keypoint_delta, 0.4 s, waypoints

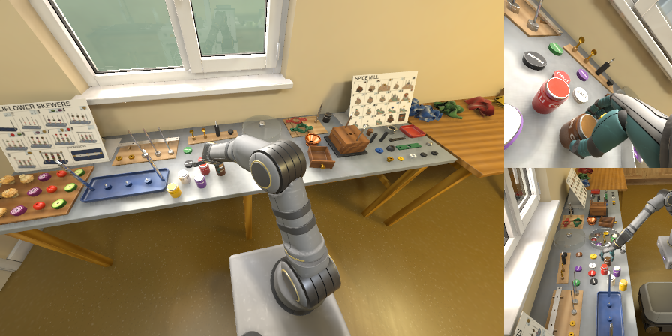R -151 590 520, 0 100 0, -3 0 100, 41, tips 13 12 105, 18 66 106, 3 65 105. Base. Camera 636, 0 75 66, 100 0 0

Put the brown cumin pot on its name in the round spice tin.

R500500500499500518501500482t501519497i499487498m500494499
